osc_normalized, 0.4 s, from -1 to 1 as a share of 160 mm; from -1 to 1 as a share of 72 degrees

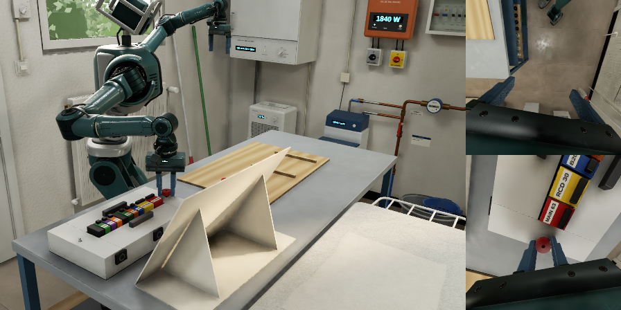R 168 -608 76, 0 0 -100, -99 13 0, 27. L 446 343 392, 0 0 -100, -57 82 0, 110. Base. Camera 156 -1805 624, 16 93 -34, 99 -16 4

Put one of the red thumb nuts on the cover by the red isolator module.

[-0.002, -0.004, -0.002, -0.004, 0.003, -0.488, 0.62, 0.000, 0.000, 0.000, 0.000, 0.000, 0.000, -1.00, 0.000, 0.000, 0.000]
